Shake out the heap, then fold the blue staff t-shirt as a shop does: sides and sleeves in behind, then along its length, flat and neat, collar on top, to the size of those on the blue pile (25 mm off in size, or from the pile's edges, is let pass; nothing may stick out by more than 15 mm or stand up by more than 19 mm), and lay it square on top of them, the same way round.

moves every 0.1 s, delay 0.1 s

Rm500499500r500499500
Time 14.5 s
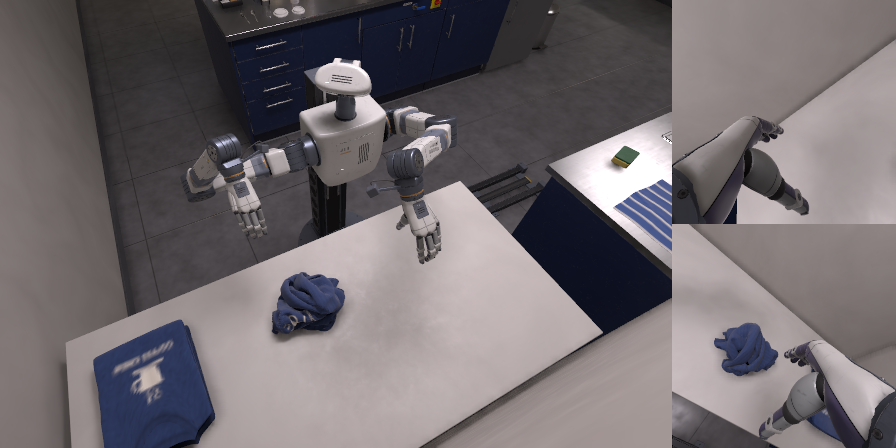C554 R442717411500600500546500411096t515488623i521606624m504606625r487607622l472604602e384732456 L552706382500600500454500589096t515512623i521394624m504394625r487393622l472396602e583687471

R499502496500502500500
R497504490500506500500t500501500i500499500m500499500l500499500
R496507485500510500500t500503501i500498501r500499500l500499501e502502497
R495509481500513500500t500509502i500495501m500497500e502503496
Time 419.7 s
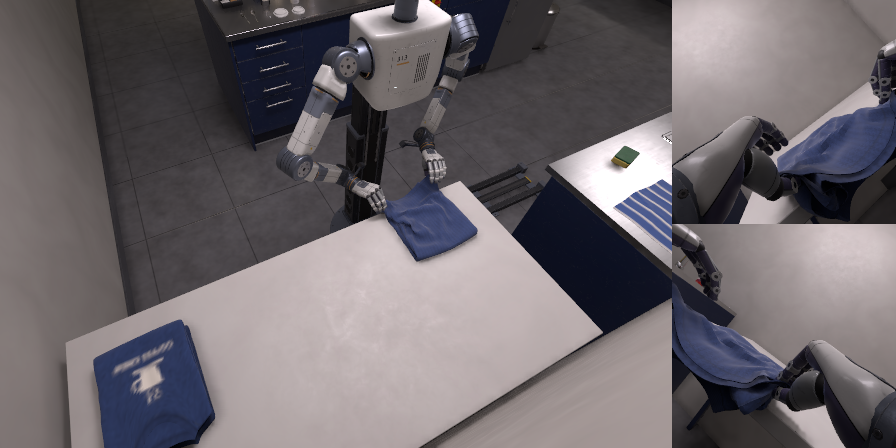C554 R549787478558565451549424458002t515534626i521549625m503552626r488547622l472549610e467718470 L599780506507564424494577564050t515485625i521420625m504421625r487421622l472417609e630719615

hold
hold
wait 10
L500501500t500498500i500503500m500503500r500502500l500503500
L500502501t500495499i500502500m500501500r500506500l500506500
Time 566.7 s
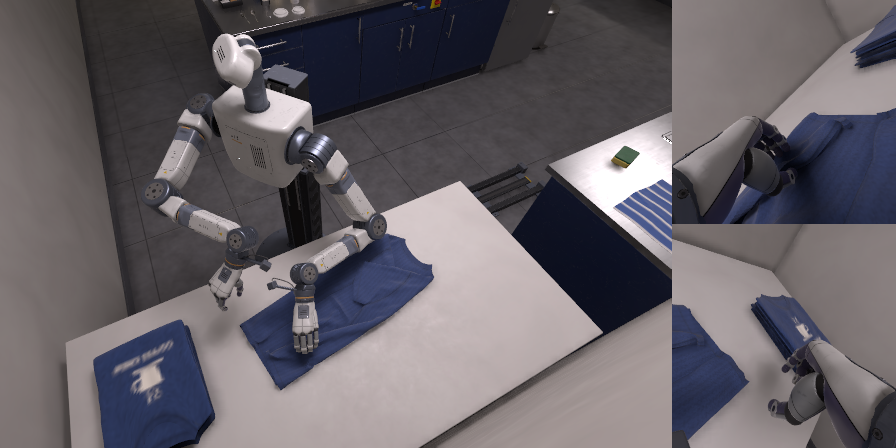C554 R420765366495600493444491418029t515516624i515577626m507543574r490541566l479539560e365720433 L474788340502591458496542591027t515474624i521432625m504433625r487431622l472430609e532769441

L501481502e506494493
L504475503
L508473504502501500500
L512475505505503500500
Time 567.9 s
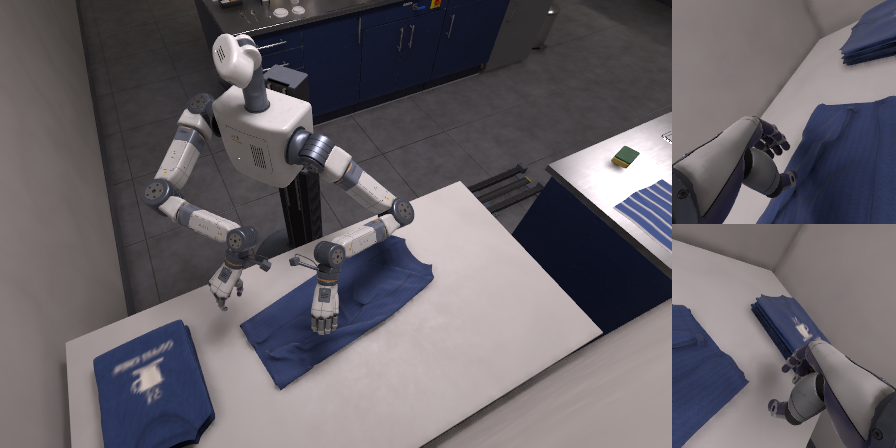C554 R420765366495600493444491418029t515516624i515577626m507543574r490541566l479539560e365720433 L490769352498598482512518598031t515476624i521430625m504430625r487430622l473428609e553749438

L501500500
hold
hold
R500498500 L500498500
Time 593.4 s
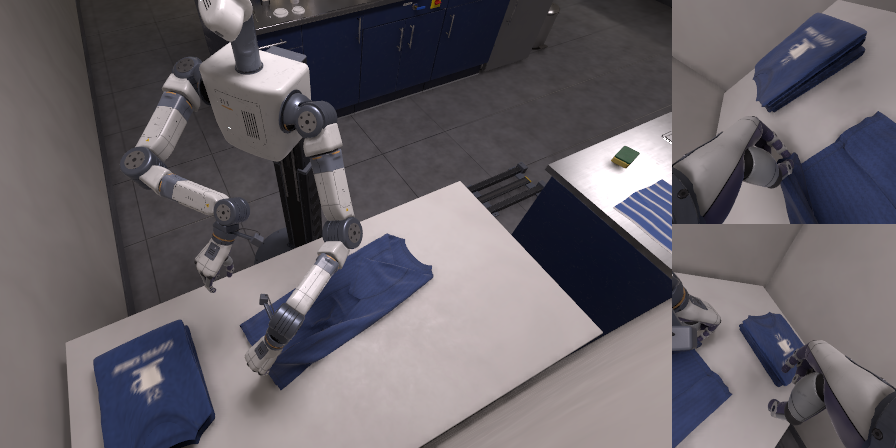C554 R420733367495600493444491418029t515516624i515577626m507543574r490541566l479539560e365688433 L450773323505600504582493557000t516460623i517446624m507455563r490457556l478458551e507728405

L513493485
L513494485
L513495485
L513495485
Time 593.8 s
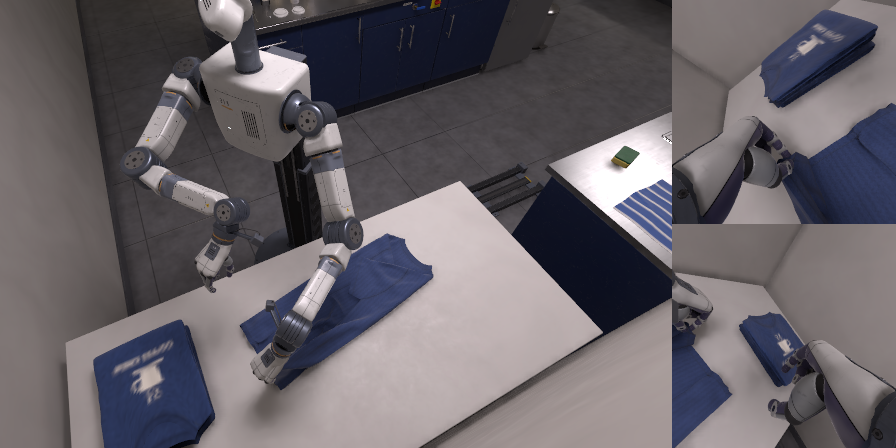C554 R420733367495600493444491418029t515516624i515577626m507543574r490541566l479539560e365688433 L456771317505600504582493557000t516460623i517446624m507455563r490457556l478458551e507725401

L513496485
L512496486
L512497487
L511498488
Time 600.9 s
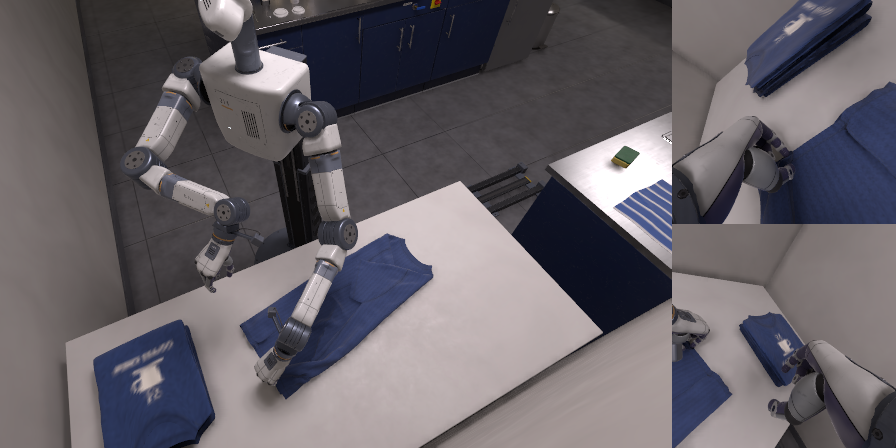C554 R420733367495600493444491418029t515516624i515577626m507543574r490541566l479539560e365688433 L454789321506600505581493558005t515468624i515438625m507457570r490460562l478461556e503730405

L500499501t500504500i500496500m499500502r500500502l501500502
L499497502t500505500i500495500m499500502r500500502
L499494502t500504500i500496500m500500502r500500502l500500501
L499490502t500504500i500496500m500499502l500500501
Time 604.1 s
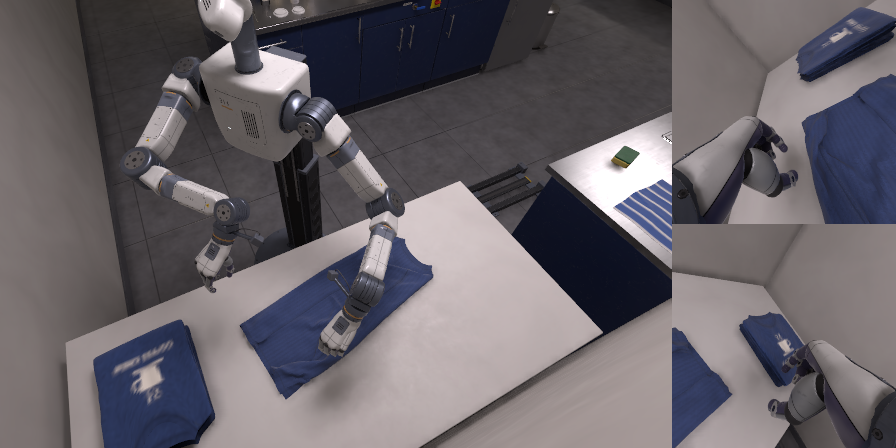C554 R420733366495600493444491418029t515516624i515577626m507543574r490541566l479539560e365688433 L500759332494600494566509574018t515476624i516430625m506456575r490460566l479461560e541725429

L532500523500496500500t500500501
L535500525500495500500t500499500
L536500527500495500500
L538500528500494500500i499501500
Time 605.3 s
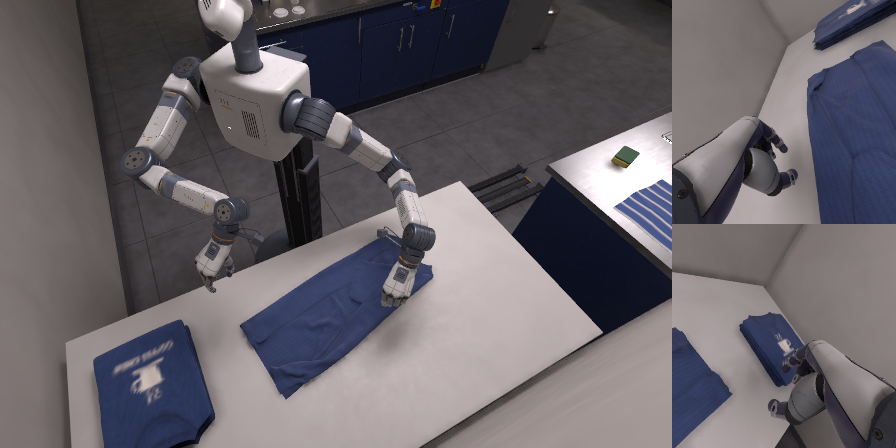C554 R420733367495600493444491418029t515516624i515577626m507543574r490541566l479539560e365688433 L544759368496600492547509588016t515474624i515431625m506456575r490460566l479461560e550723471

L536509535501492499500t500496499i500504499r500500499
L535514535501493499500t499502500i499498500r500500501
L533517535501493499500t500497499i500503499r500499500
L531519534501493500500t500501501i500500501m500500501r500500501l500501500
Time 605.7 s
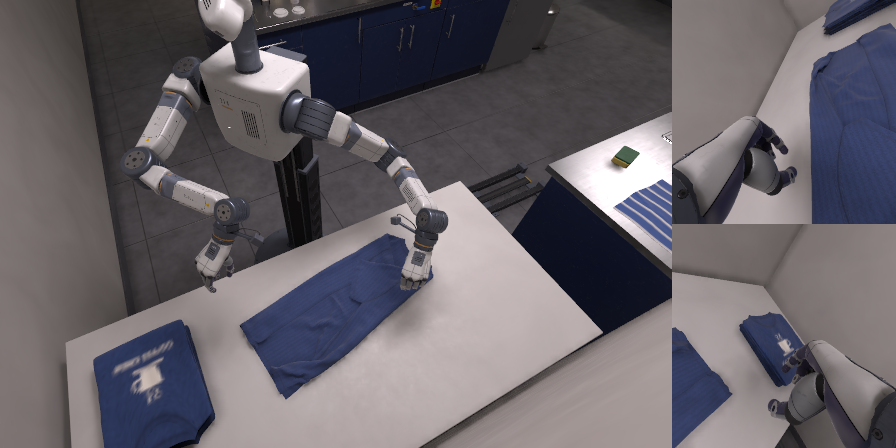C554 R420733367495600493444491418029t515516624i515577626m507543574r490541566l479539560e365688433 L558762382497600493537508592011t515471624i515434625m506456574r490460566l479460560e547722484

L529520532501493500500t500498500i500502500m500501500r500500499
L527520531501494500500t500501501i500500501m500500501r500501500
L524520529501495499500t500497499i500504499m500500499r500500499
L521518525501495499500t500501500i500499500m500499500r500500501
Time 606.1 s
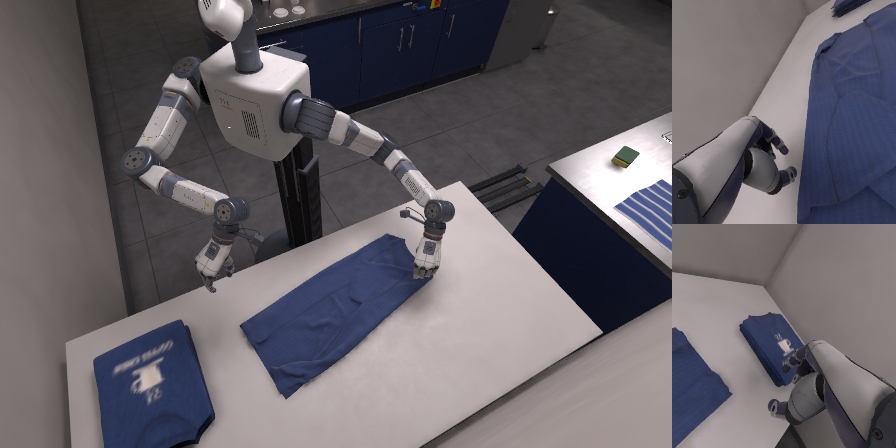C554 R420733367495600493444491418029t515516624i515577626m507543574r490541566l479539560e365688433 L570770396498600494529507596010t515471624i515435625m506457574r490460566l478461560e543723493

L519517523501495499500i499500500
L516514519501496500500t500501501i500499501m500500501
L509509512
hold
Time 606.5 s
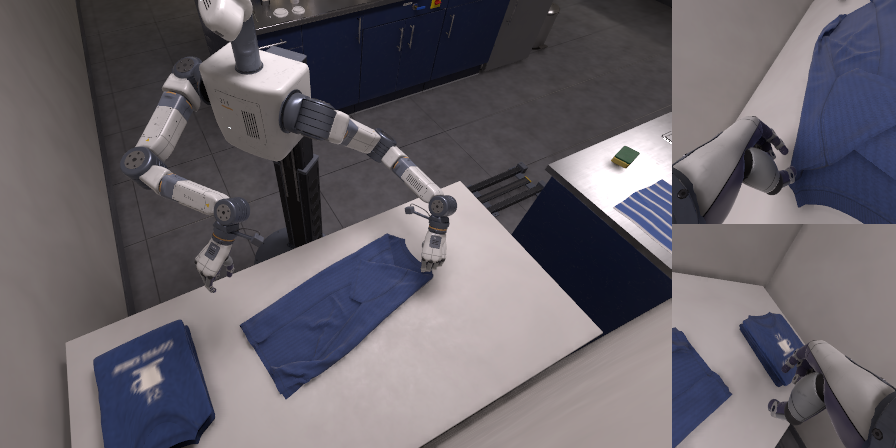C554 R420733367495600493444491418029t515516624i515577626m507543574r490541566l479539560e365688433 L578777405499600495522506597011t515471624i515435626m506456574r490460566l478461560e540723497

hold
L500500500
hold
L499503499499500500500
L497510498497502500500
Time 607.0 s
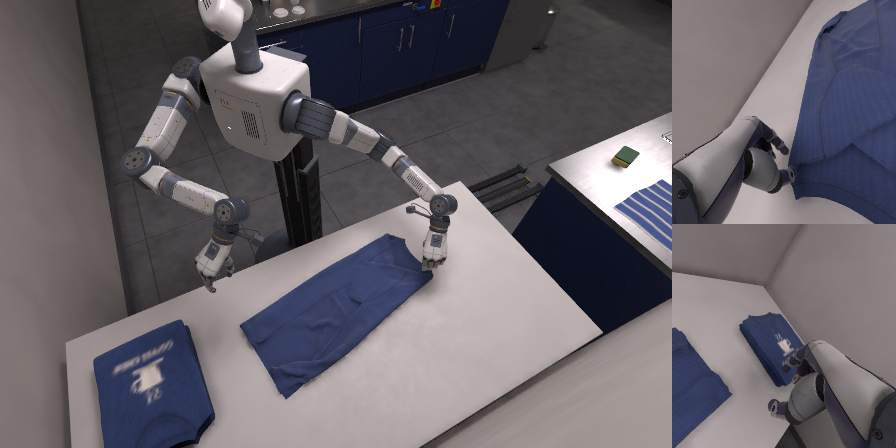C554 R420733367495600493444491418029t515516624i515577626m507543574r490541566l479539560e365688433 L579778407499600495522505597010t515471625i516435626m506456575r490460566l478461560e540723497

L495516497496504501500
L495517496496504501500
L495515497496504501500t500499500i500501500
L496514499495504501500
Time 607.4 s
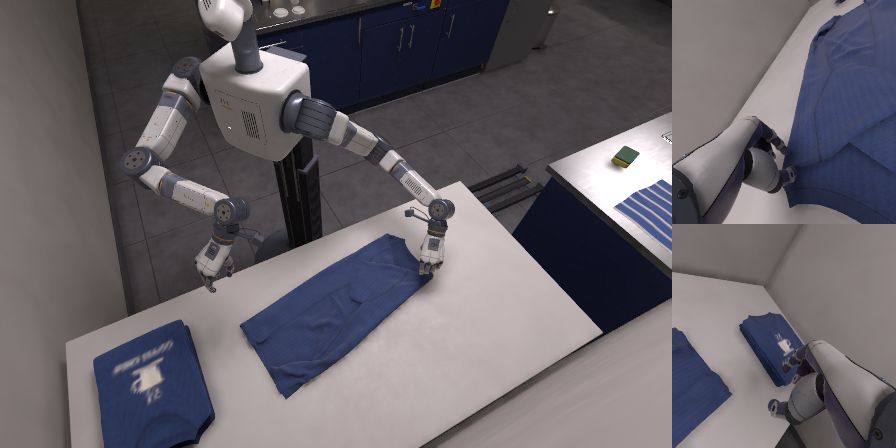C554 R420733367495600493444491418029t515516624i515577626m507543574r490541566l479539560e365688433 L577783405497599490526511596010t515471625i516435626m506456575r490460566l478461560e538726495

L498512500496503501500
L500511500
L500510500
L500509500
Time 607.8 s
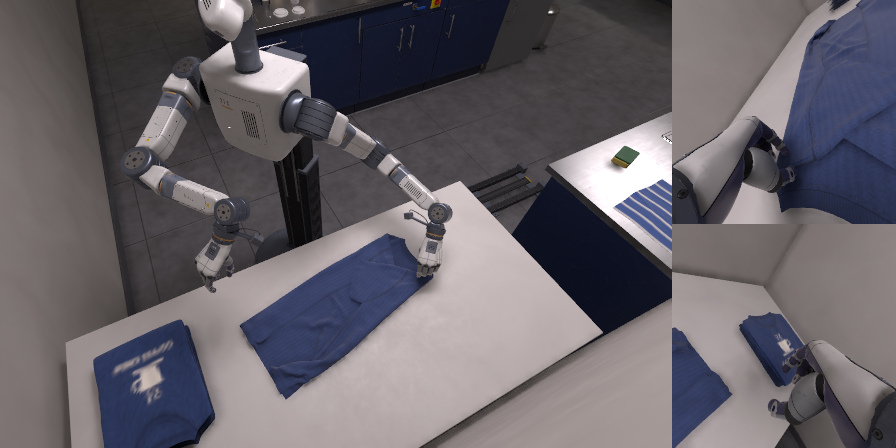C554 R420733367495600493444491418029t515516624i515577626m507543574r490541566l479539560e365688433 L576788405496599485529515594009t515470625i516436626m506456575r490460566l478461560e536728493

L500508500
L500507500
L500505500
hold
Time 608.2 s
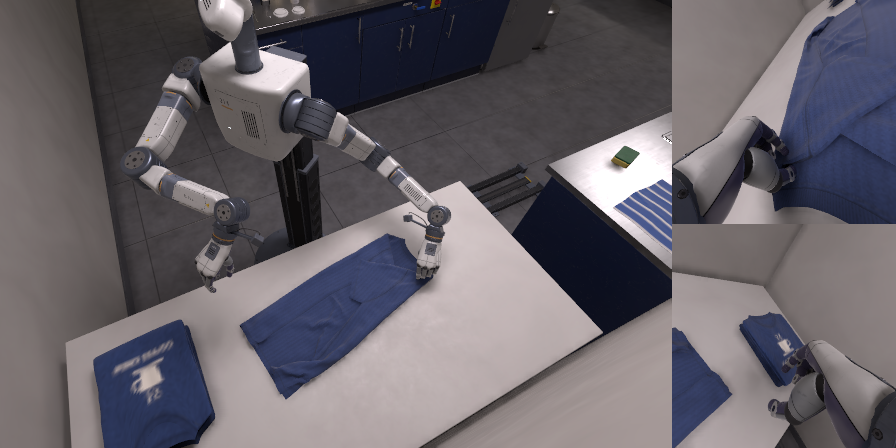C554 R420733367495600493444491418029t515516624i515577626m507543574r490541566l479539560e365688433 L576791405496599486529515594009t515470625i516436626m506456575r490460566l478461560e535730492

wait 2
L500501501t500498500i500502500
L501502501
Lt500494498i501508498m500500499r500500499
Lt501488497i502513496m500500497r500500497l501499498
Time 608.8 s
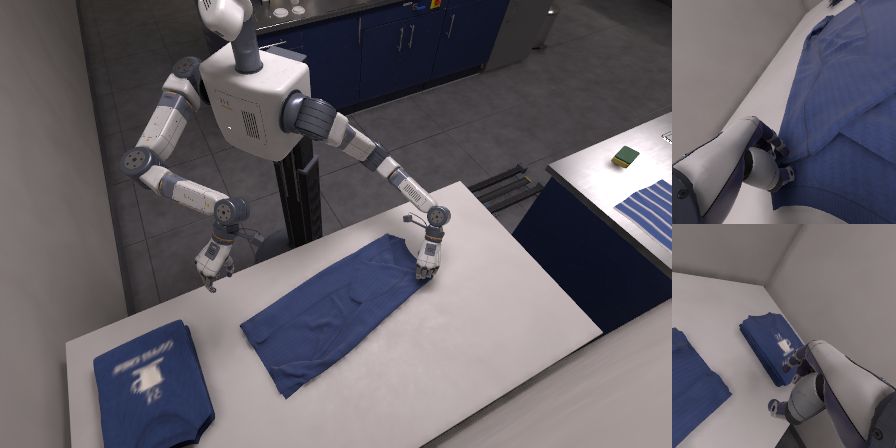C554 R420733367495600493444491418029t515516624i515577626m507543574r490541566l479539560e365688433 L576792405496599486529515594007t515469625i516437626m506456575r490460566l478461560e535730492

Lt501487496i502513495l501499497
Lm500500497r500500497
Lt501492497i501508497m500500497r500500497l501500498
Lm500500497r500500497l500500498
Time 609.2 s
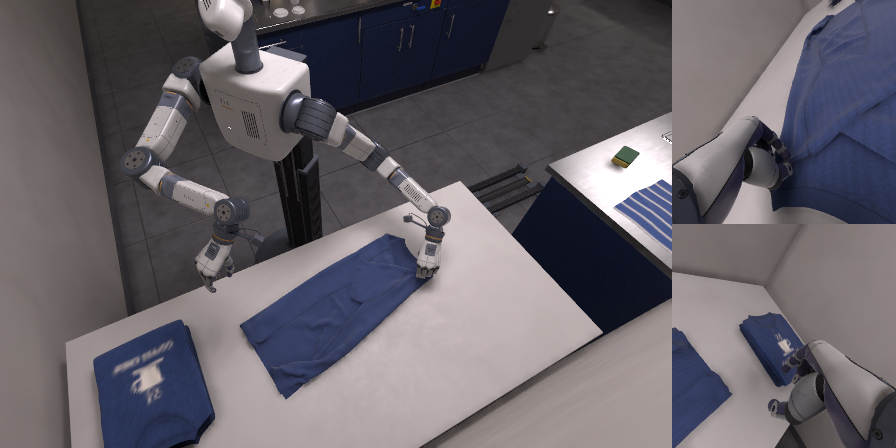C554 R420733367495600493444491418029t515516624i515577626m507543574r490541566l479539560e365688433 L576792405496599486529515594000t516461623i517446623m506456571r490460563l479460557e535730492

Lm500500497r500500497l500500498
Lm500500497r500500497l500500498
Lt501491497m500500497l500499498
Lm500500497r500499497l500499498
Lm500500497l500499498
hold
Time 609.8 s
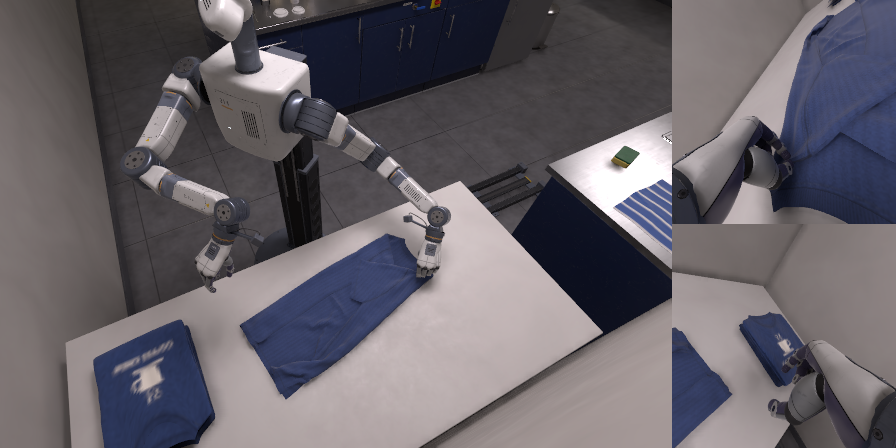C554 R420733367495600493444491418029t515516624i515577626m507543574r490541566l479539560e365688433 L576792405496599486529515594000t516461623i517446623m507456565r490460558l479459553e535730492

Lm500499498r499499499l500499499
Ll500499499
Lr500498499
L500499500
L500497500
L500493499
L502491498
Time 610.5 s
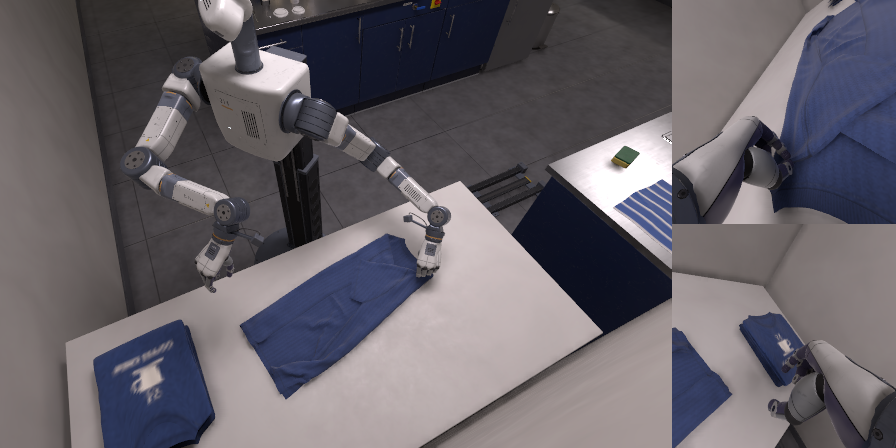C554 R420733367495600493444491418029t515516624i515577626m507543574r490541566l479539560e365688433 L576792405496599486529515594000t516461623i517446624m507455563r490457556l478458551e535730492

L504490497
L503493497
hold
hold
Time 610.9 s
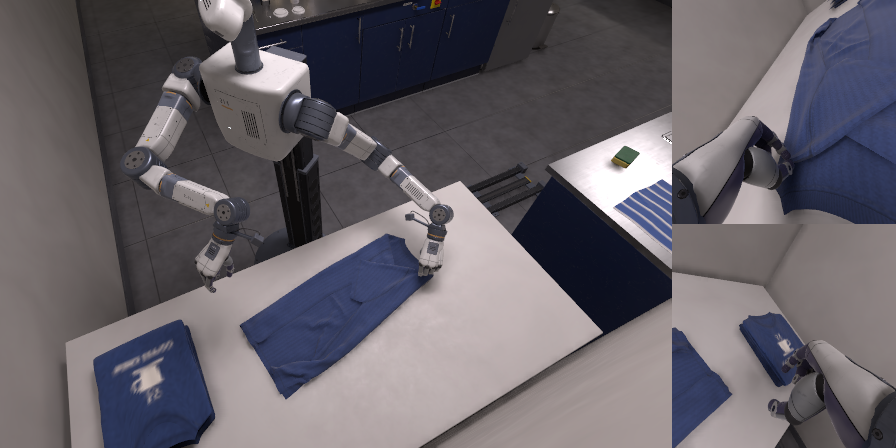C554 R420733367495600493444491418029t515516624i515577626m507543574r490541566l479539560e365688433 L577788404496599486529515594000t516461623i517446624m507455563r490457556l478458551e536729492

hold
L502498499
L504496498
L506495497
L506496496
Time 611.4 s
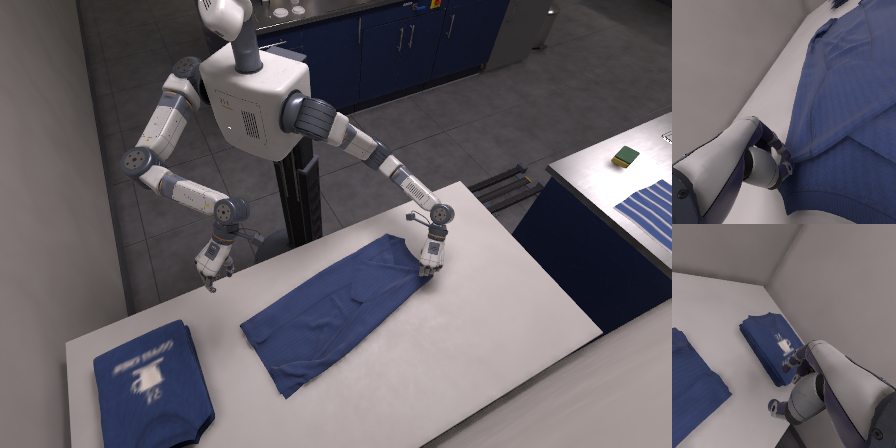C554 R420733367495600493444491418029t515516624i515577626m507543574r490541566l479539560e365688433 L578787404496599486529515594000t516461623i517446624m507455563r490457556l478458551e537728492

L507496495
L507497494
L507499494
L507500493
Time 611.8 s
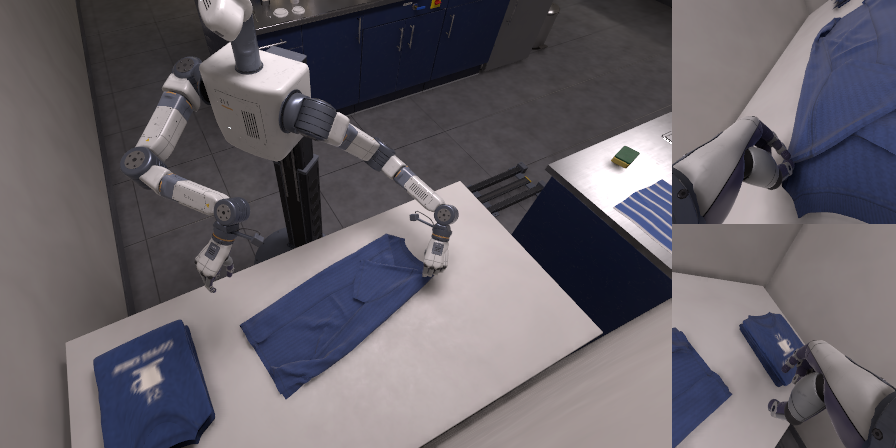C554 R420733367495600493444491418029t515516624i515577626m507543574r490541566l479539560e365688433 L581786402496599486529515594000t516461623i517446624m507455563r490457556l478458551e539727489

L507501493
L506502493
L505503494
L504503496
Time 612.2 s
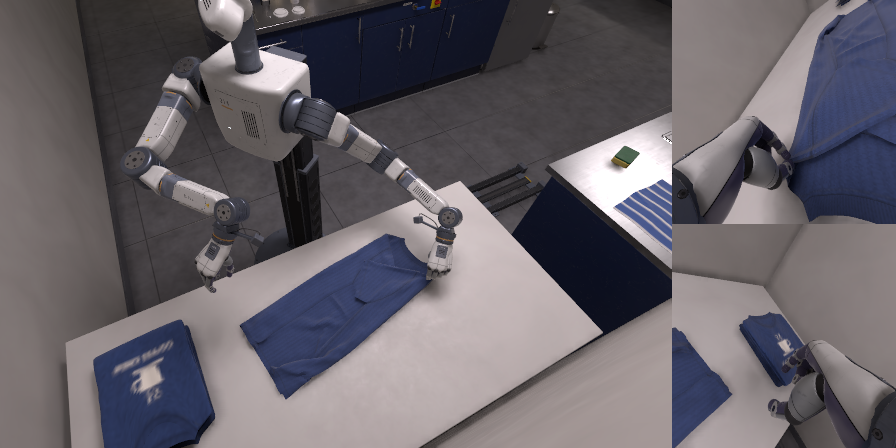C554 R420733367495600493444491418029t515516624i515577626m507543574r490541566l479539560e365688433 L584786399496599486529515594000t516461623i517446624m507455563r490457556l478458551e541727486

L503502498
L501500499
hold
hold
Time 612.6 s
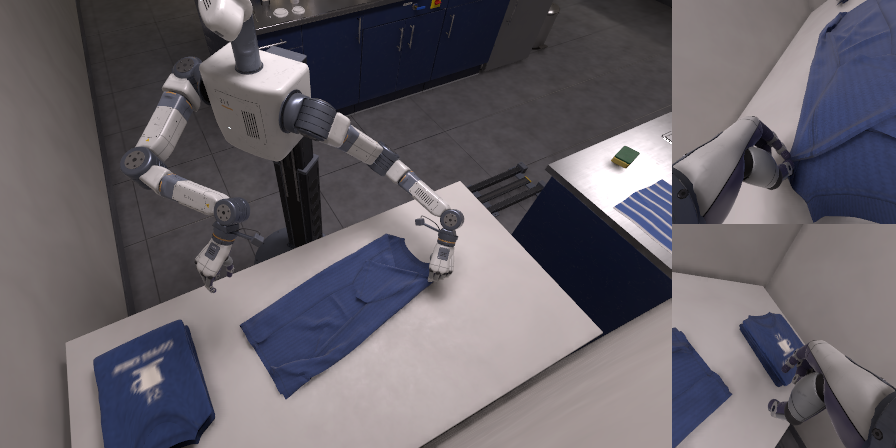C554 R420733367495600493444491418029t515516624i515577626m507543574r490541566l479539560e365688433 L585787398496599486529515594000t516461623i517446624m507455563r490457556l478458551e542727484

hold
L501503500
L502505500
L503506500
L503507500
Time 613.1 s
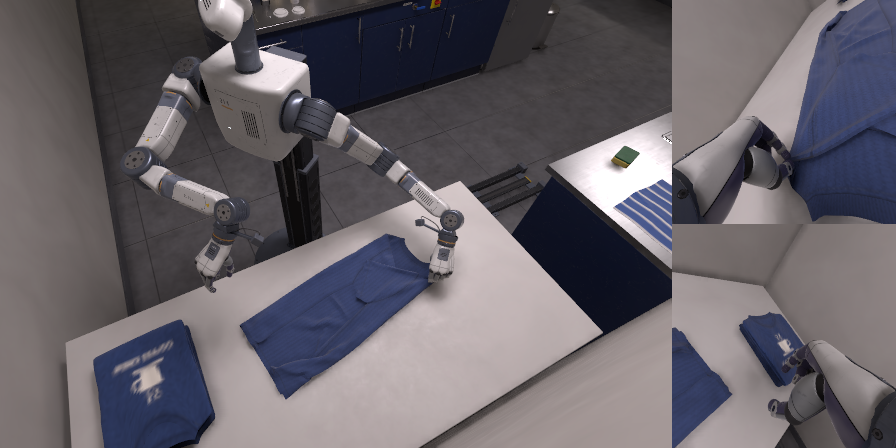C554 R420733367495600493444491418029t515516624i515577626m507543574r490541566l479539560e365688433 L585788398496599486529515594000t516461623i517446624m507455563r490457556l478458551e542728484

L503507499
L503506500
Lt501492498
Lt501493498i501507498
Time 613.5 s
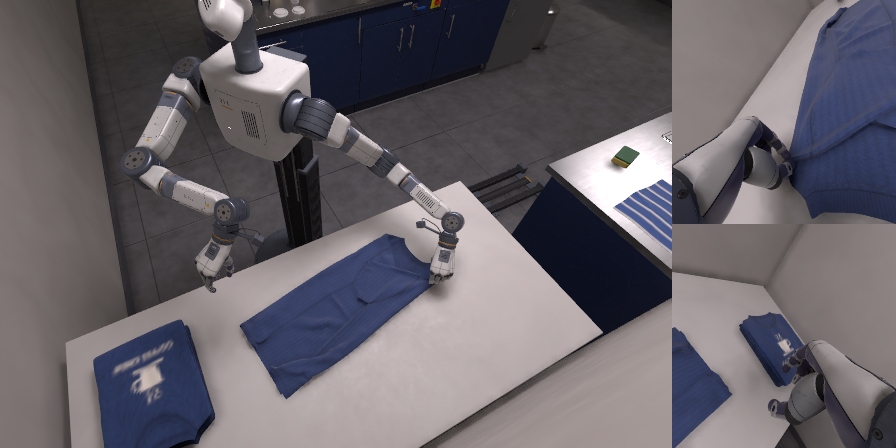C554 R420733367495600493444491418029t515516624i515577626m507543574r490541566l479539560e365688433 L586790398496599486529515594000t516461623i517446624m507455563r490457556l478458551e542728482

L500500500t500496499i500504499m500500502r500501502l500501501
Lt500503501i500497501m500501504r500502506l501501503
Lt500508501i499492501m500503508l501502507
Lt500509501i499492501m500501508l500501504
Lt500506501r500500502
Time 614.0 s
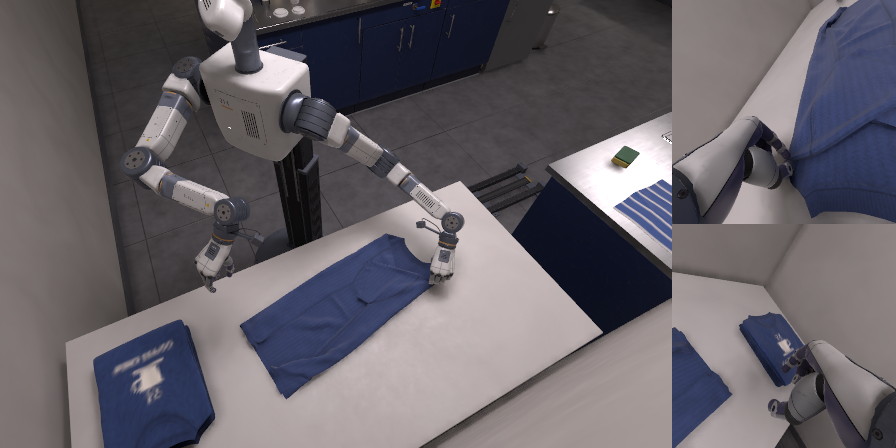C554 R420733367495600493444491418029t515516624i515577626m507543574r490541566l479539560e365688433 L586791398496599486529515594000t515463624i516443625m507457568r490459561l479460554e542728482

Lt499505500i499495500m499499503r500500502l500500502
L500499500t500503500
L500497500t500505500i500495500r500500502
L500492500m500500501r500500502l500500501
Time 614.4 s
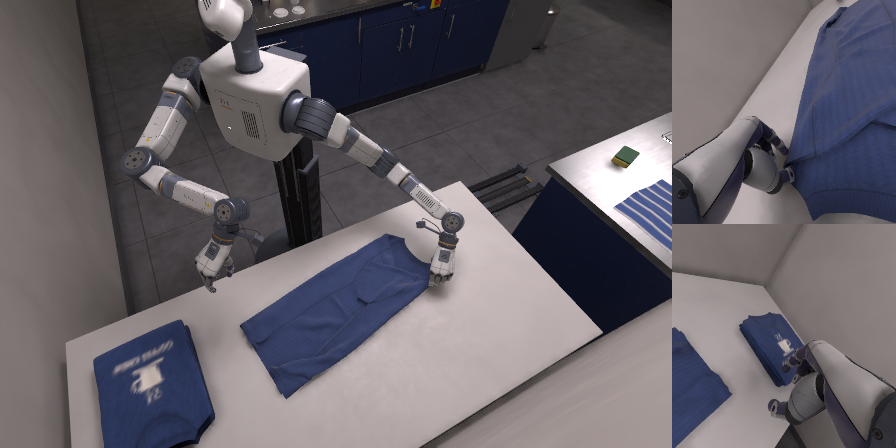C554 R420733367495600493444491418029t515516624i515577626m507543574r490541566l479539560e365688433 L586790398496599486529515594010t515471624i515435625m506456574r490459563l478460558e542728482

L500487500
L498481499r500500501
L496478498l501501501
L494477497500501501500
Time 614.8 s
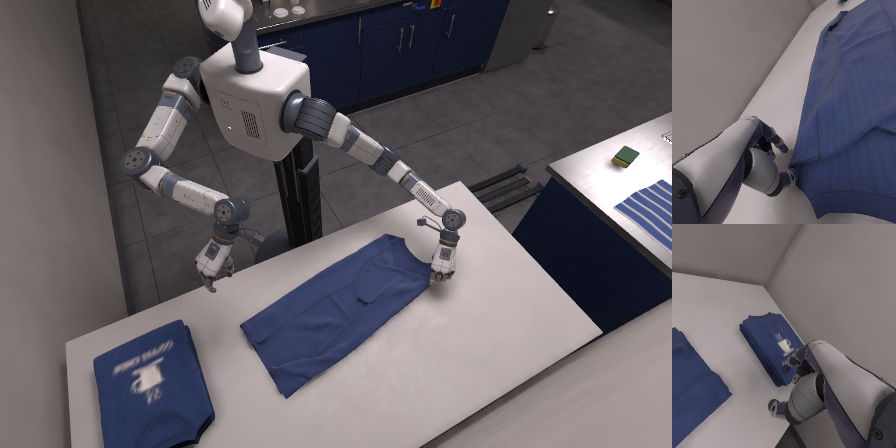C554 R420733367495600493444491418029t515516624i515577626m507543574r490541566l479539560e365688433 L586786398496599486529515594015t515474624i516432625m506456574r490459565l478460559e543727484

L492478496
L489480493500502500500
L486482491501503499500t500499500
L482482488502505499500t500495499i500504499m500500499l500500499
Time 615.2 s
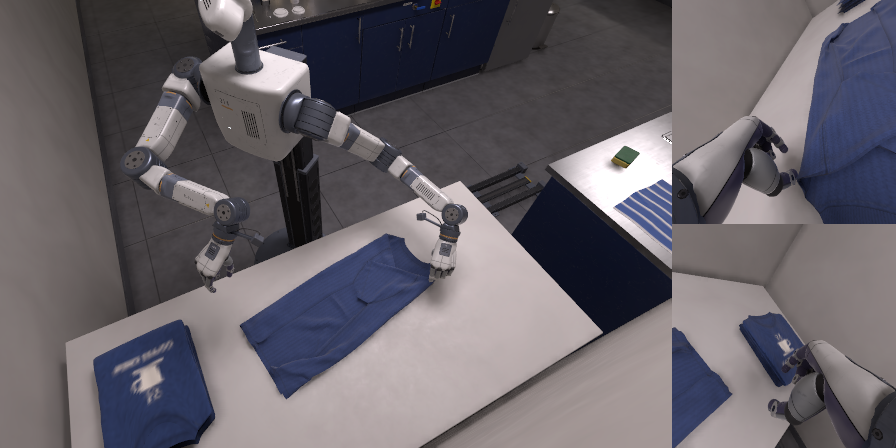C554 R420733367495600493444491418029t515516624i515577626m507543574r490541566l479539560e365688433 L583777396496599486530515594015t515474624i516432625m506456574r490459566l479461560e544725486

L479482484502505500500t500500501i500499500m500500499l500499500
L475482480501505500500t500497500i500502500
L471483477501505499500t500501500i499497500m500500501
L467484475502505499500t500501500i499500501
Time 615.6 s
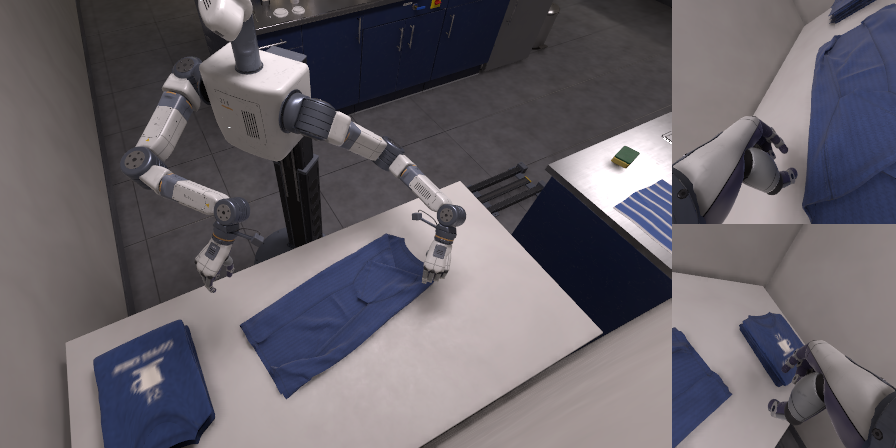C554 R420733367495600493444491418029t515516624i515577626m507543574r490541566l479539560e365688433 L575769390496599488537512592013t515473625i516433625m506456574r490459566l479461560e546723485

L463484472502505500500l500501500
L460485470502506500500i500501500
L458486469502506499500
L456488468501506499500
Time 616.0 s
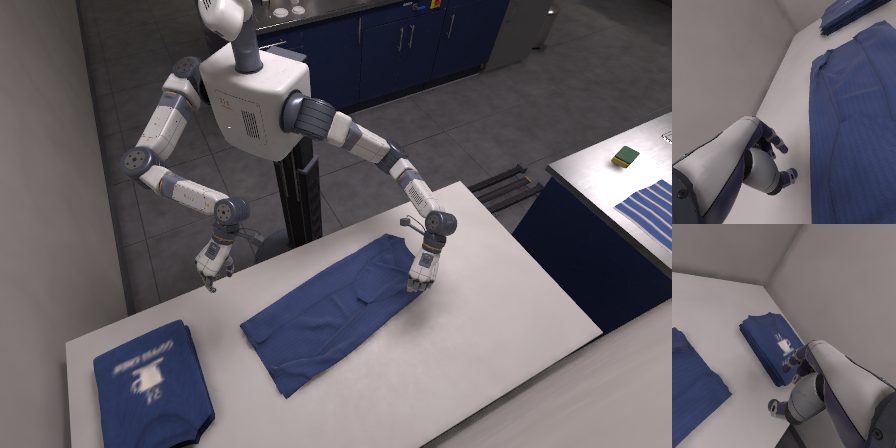C554 R420733367495600493444491418029t515516624i515577626m507543574r490541566l479539560e365688433 L561763379496600491543509590014t515473624i515433626m506456575r490459566l479461560e549722480

L455490469501506500500
L455493471502506500500
L456496473502506499500
L457498476501506499500
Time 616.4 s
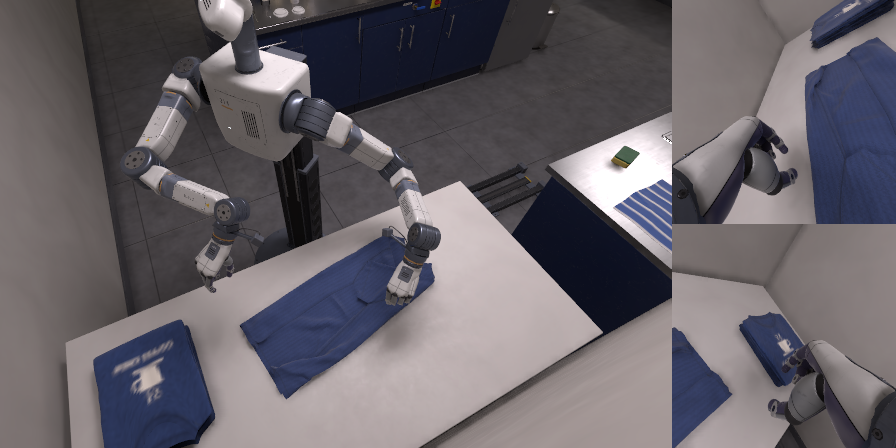C554 R420733367495600493444491418029t515516624i515577626m507543574r490541566l479539560e365688433 L543759366496600494551507586014t515473625i515433625m506456575r490459566l479461560e552722468

L456499477501507500500
L457500479501507500500
L457501479500507499500
L457502479500506499500
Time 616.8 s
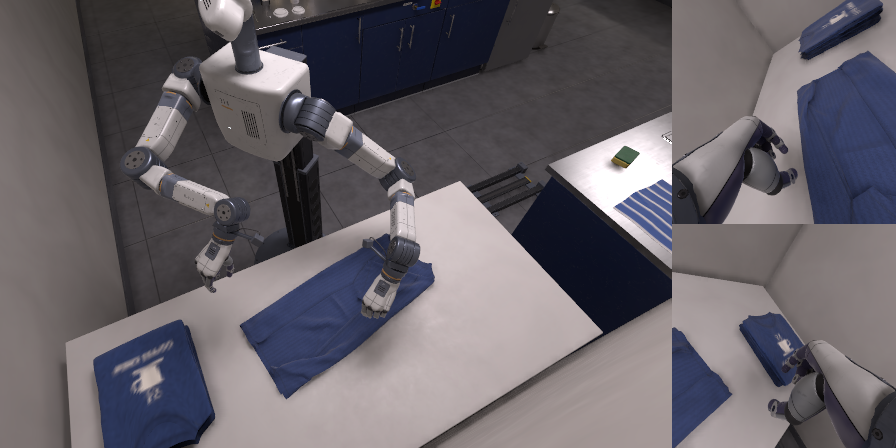C554 R420733367495600493444491418029t515516624i515577626m507543574r490541566l479539560e365688433 L526759356497600497559504581014t515473625i515433625m506456575r490459566l479461560e552722456

L457502479500506500500
L459503480500506500500
L459504480500507500500
L459504480500507500500
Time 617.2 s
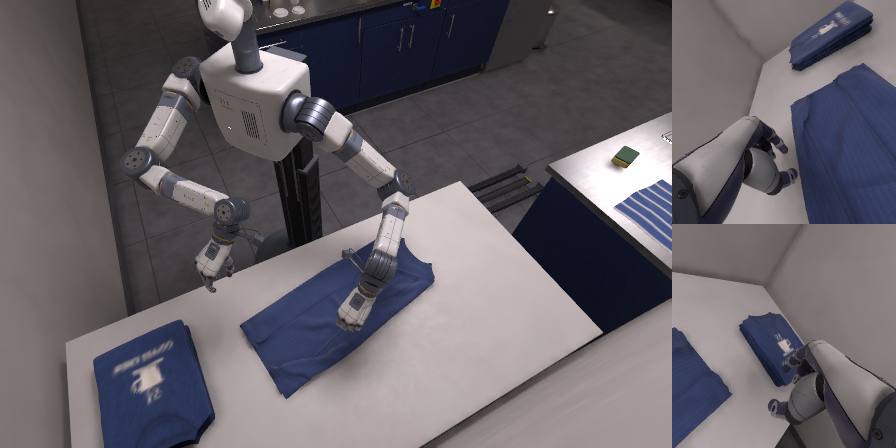C554 R420733367495600493444491418029t515516624i515577626m507543574r490541566l479539560e365688433 L508760348498600498566503575014t515473625i515433625m506456575r490459566l479461560e550722443

L460506481500506500500
L461506482500505500500
L462507482500505499500
L464508483500506500500
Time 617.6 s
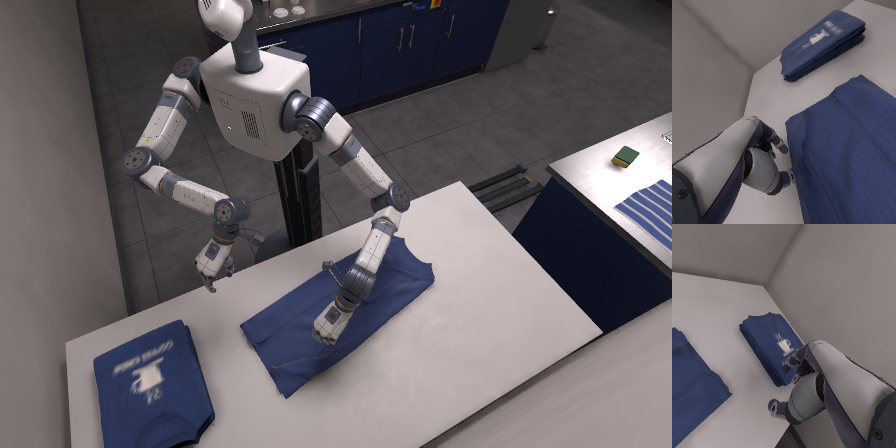C554 R420733367495600493444491418029t515516624i515577626m507543574r490541566l479539560e365688433 L492762340498600498572502569014t515473625i515433625m506456575r490459566l479461560e543723430

L465509484500506500500
L467510485501505500500
L469509486500504499500
L471510487500504500500
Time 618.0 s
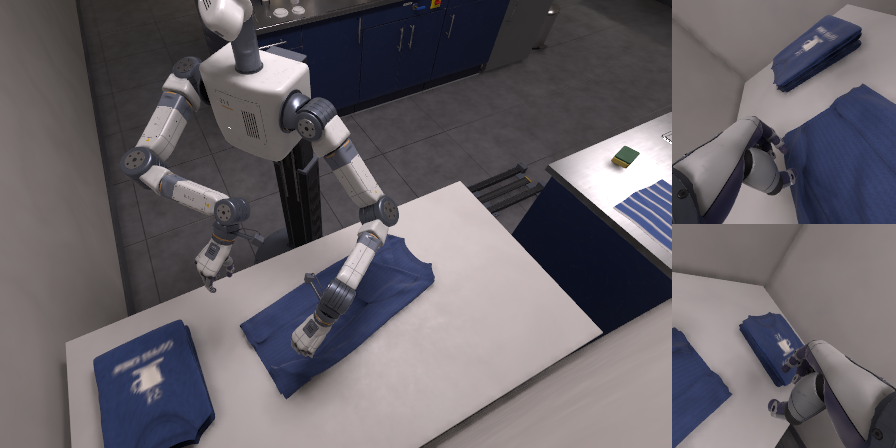C554 R420733367495600493444491418029t515516624i515577626m507543574r490541566l479539560e365688433 L478766333499600499577501563014t515473625i515433625m506456575r490459566l479461560e534726420

L473509488500504500500
L475509489500504500500
L479508491500503500500
L487505495
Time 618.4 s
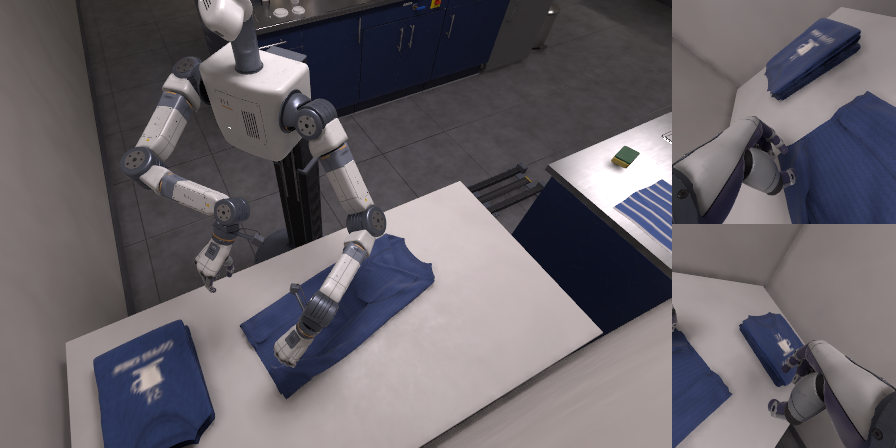C554 R420733367495600493444491418029t515516624i515577626m507543574r490541566l479539560e365688433 L467769328500600500581500559014t515473625i515433625m506456575r490459566l479461560e524727413

L495502498
hold
hold
hold
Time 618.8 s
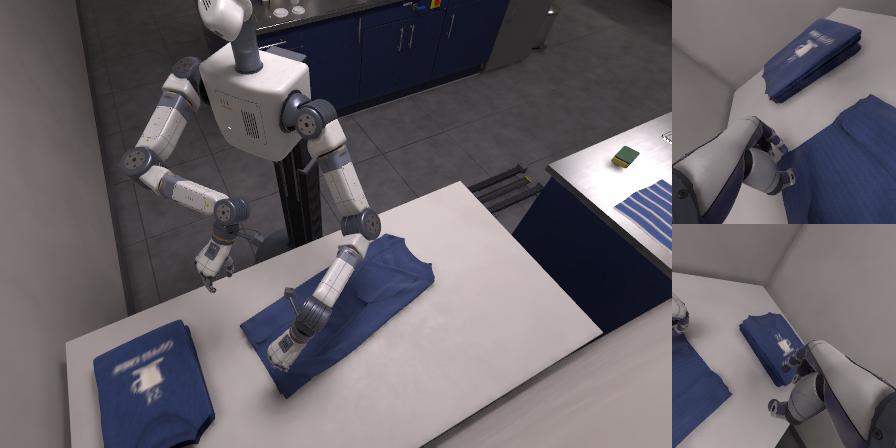C554 R420733367495600493444491418029t515516624i515577626m507543574r490541566l479539560e365688433 L464771326500600500582500558014t515473625i515433625m506456575r490459566l479461560e521728411

L494504499500502499500
L488508498500504499500
L483512497501506499500
L483515496501507498500t500499500
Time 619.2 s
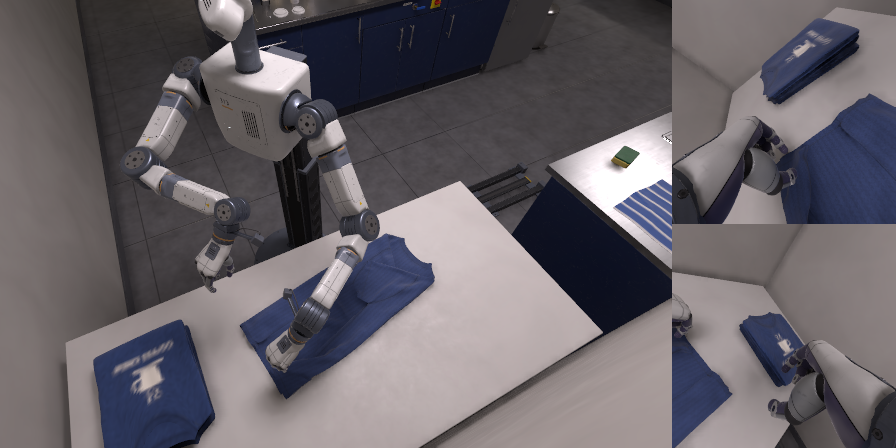C554 R421733367495600493444491418029t515516624i515577626m507543574r490541566l479539560e365688433 L462772326500600500583500556014t515473625i515433625m506456575r490459566l479461560e519728410

L484517496501508498500t500494499i500504499m500500498r500500499l500500499
L485519497501508498500t500499500i500499500m500500499r500500501l500499500
L488521498501508498500t500496499i500503499r499500500l500500499
L491521498500508498500t500502500i500499500m500500501r500500501l500500501
